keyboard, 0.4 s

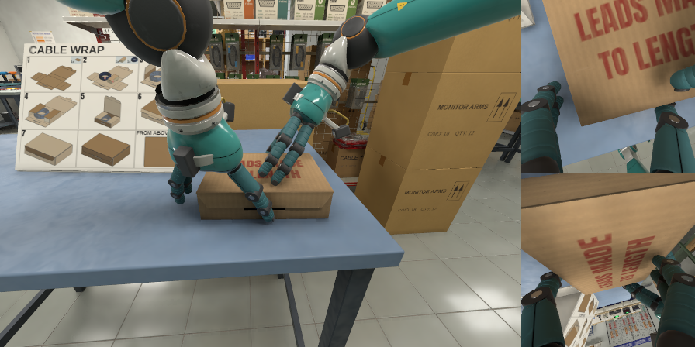R 17 150 338, -57 80 -17, 1 -20 -98, 124, tips 0 -71 146, 12 70 146, -12 70 146. L -60 183 261, 5 94 33, 95 6 -31, 126, tips 0 75 146, 12 -74 147, -12 -74 147. Base. Head -25 27. Camera 1068, 0 46 89, 100 0 0

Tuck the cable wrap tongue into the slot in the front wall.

R> w1 x16 L> s2
